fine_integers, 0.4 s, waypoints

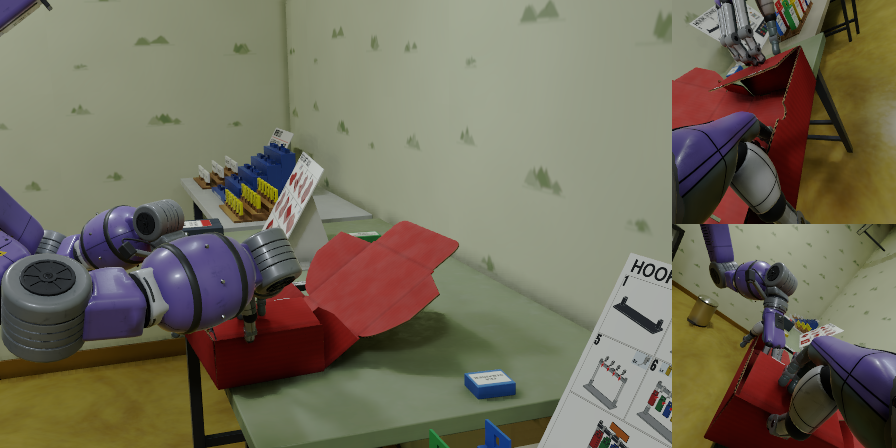R 543 -123 897, 2 37 -93, 4 93 38, 37, tips 15 21 124, 21 74 125, 4 73 125, -13 73 122. L 489 51 820, -4 6 -100, -67 74 8, 96, tips 16 8 123, 21 -106 124, 6 -117 123, -13 -107 121. Base. Camera 344 -1295 1305, 28 94 -21, 96 -29 -3
54339,-12279,89732,692,30674,5969,3729,1501,2089,12411,2063,7367,12512,387,7269,12539,-1254,7284,12179,48858,5064,81968,11149,-29153,-1152,9600,1564,798,12335,2109,-10552,12429,605,-11684,12324,-1273,-10674,12148,0,0,0

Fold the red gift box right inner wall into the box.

54444,-12382,89435,731,30691,5957,3512,1512,2075,12413,2073,6937,12458,382,7281,12546,-1252,7297,12182,48708,5014,81105,10948,-28935,-1683,8910,1523,783,12320,2100,-10503,12462,382,-10754,12592,-1269,-10638,12121,1,3,1
